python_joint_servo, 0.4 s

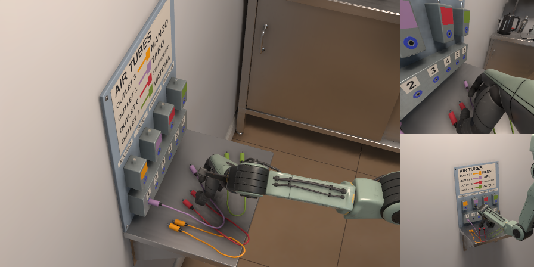R joints -15 15 87 -33 -80 105, 691 57 33, 45 20 -87, 20 -97 -12, 20, tips 22 29 129, 23 83 130, 8 53 89, -13 49 80. Torso joints 731. Camera 420 879 1291, 20 -61 -77, -94 -33 1
arm.servo_j([-0.268, 0.264, 1.522, -0.578, -1.393, 1.825])
arm.gripper.move(0.020)
arm.move_thumb(0.022, 0.029, 0.129)
arm.move_index(0.023, 0.083, 0.130)
arm.move_middle(0.008, 0.053, 0.089)
arm.move_ring(-0.013, 0.049, 0.080)
torso.move(0.731)

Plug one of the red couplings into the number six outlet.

arm.servo_j([-0.267, 0.283, 1.433, -0.582, -1.326, 1.870])
arm.move_thumb(0.022, 0.029, 0.128)
arm.move_index(0.022, 0.083, 0.131)
arm.move_ring(-0.013, 0.049, 0.079)
